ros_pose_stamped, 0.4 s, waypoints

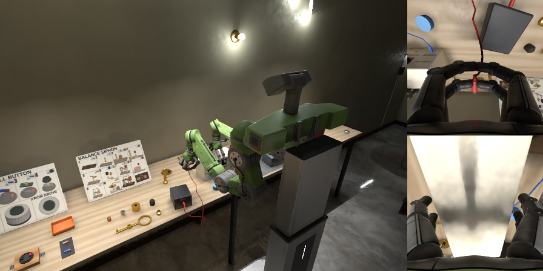R 639 -31 128, 0 0 -100, -100 -1 0, 126, tips 18 -84 140, 18 84 141, -18 84 141, -18 -84 141. L 515 252 212, 26 0 -97, 0 100 0, 0, tips 18 6 129, 18 -3 129, -18 -10 129, -18 10 129. Base. Camera -627 841 1085, 76 -46 -45, -52 -85 -1
right_pose: {position: {x: 0.6387, y: -0.0307, z: 0.1275}, orientation: {x: 0.711, y: -0.703, z: -0.002, w: 0.000}}
right_gripper: {position: 0.1261}
right_thumb: {thumb_x: 0.0183, thumb_y: -0.0841, thumb_z: 0.1403}
right_index: {index_x: 0.0184, index_y: 0.0837, index_z: 0.1408}
right_middle: {middle_x: -0.0184, middle_y: 0.0838, middle_z: 0.1407}
right_ring: {ring_x: -0.0184, ring_y: -0.0842, ring_z: 0.1405}
left_pose: {position: {x: 0.5153, y: 0.2524, z: 0.2124}, orientation: {x: -0.002, y: 0.991, z: -0.001, w: 0.132}}
left_gripper: {position: 0.0000}
left_thumb: {thumb_x: 0.0179, thumb_y: 0.0063, thumb_z: 0.1293}
left_index: {index_x: 0.0184, index_y: -0.0033, index_z: 0.1294}
left_middle: {middle_x: -0.0184, middle_y: -0.0104, middle_z: 0.1294}
left_ring: {ring_x: -0.0184, ring_y: 0.0099, ring_z: 0.1293}
base: {forward: 0.0000, left: 0.0000, turn_left: 0.000}

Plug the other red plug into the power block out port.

right_pose: {position: {x: 0.6390, y: -0.0312, z: 0.1293}, orientation: {x: 0.711, y: -0.703, z: -0.001, w: -0.001}}
right_thumb: {thumb_x: 0.0183, thumb_y: -0.0842, thumb_z: 0.1402}
right_index: {index_x: 0.0184, index_y: 0.0837, index_z: 0.1409}
right_ring: {ring_x: -0.0184, ring_y: -0.0835, ring_z: 0.1404}
left_gripper: {position: 0.0005}
left_thumb: {thumb_x: 0.0181, thumb_y: -0.0049, thumb_z: 0.1206}
left_index: {index_x: 0.0184, index_y: 0.0148, index_z: 0.1161}
left_middle: {middle_x: -0.0184, middle_y: 0.0082, middle_z: 0.1177}
left_ring: {ring_x: -0.0184, ring_y: -0.0088, ring_z: 0.1174}
base: {forward: 0.0001, left: 0.0000, turn_left: 0.000}
